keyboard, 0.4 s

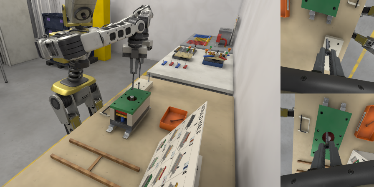R -11 321 824, 0 100 0, 100 0 4, 11. L 22 321 983, 0 100 1, -92 0 40, 11. Base. Camera 1436, 3 47 88, 100 -6 0

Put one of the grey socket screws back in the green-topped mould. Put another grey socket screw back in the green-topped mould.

R> d5 f3 s69 q40 x11 L> a18 f3 s58 x11
